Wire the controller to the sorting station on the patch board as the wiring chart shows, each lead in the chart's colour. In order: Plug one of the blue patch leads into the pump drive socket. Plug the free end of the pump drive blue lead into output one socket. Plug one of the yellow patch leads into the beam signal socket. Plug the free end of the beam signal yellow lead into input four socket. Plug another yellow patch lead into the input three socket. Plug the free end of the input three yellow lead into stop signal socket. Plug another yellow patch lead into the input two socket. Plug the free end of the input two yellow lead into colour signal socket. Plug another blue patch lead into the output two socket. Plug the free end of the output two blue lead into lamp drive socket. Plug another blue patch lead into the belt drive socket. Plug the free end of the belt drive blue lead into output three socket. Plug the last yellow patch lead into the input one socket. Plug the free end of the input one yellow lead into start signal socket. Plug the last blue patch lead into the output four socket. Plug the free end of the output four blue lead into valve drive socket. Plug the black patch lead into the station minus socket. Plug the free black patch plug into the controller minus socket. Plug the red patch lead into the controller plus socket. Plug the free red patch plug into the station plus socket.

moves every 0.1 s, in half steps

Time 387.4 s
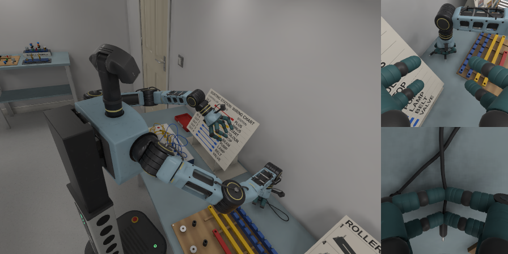C536 R605718396500600500456500410000t519495608i519506608m481505608r481493608e544649350 L554640426571558459450500413056t519536619i519464619m481464619r481537619e454633489

R497478500
hold
Rt500506496i500491493
hold
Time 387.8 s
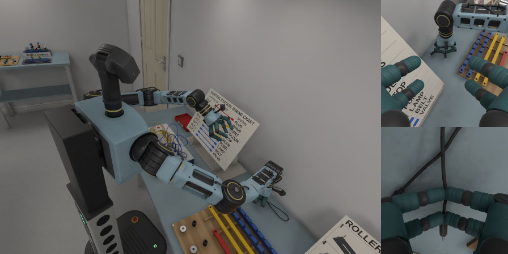C536 R605716396500600500456500410000t519495608i519506608m481505608r481493608e544648350 L554640426571558459450500413056t519536619i519464619m481464619r481537619e454633489

hold
hold
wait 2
R494496500
Rr500509494
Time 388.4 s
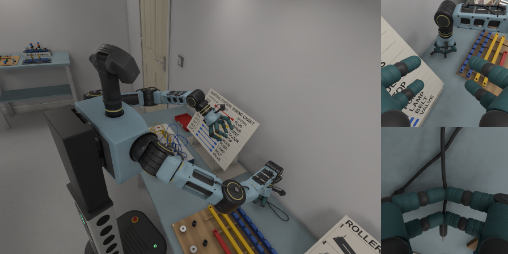C536 R604716396500600500456500410000t519495608i519506608m481505608r481493608e544648349 L554640426571558459450500413056t519536619i519464619m481464619r481537619e454633489

hold
R497498500
hold
Rm500491493
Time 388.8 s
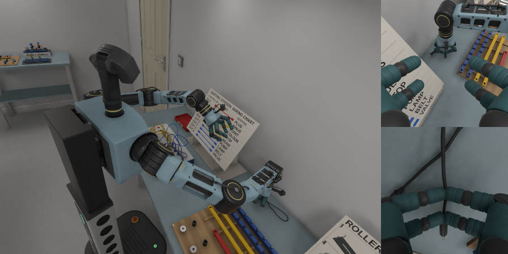C536 R604716396500600500456500410000t519495608i519506608m481505608r481493608e544648349 L554640426571558459450500413056t519536619i519464619m481464619r481537619e454633489

hold
hold
R497488500
R496476499
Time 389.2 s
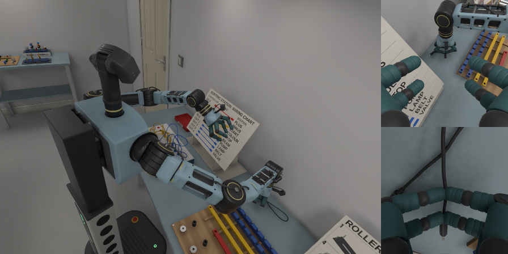C536 R604716396500600500456500410000t519495608i519506608m481505608r481493608e544648349 L554640426571558459450500413056t519536619i519464619m481464619r481537619e454633489

R494458497
R493442496
R491428495500498497500
R491418495500492497500t500507495i500489491m500489491r500511492
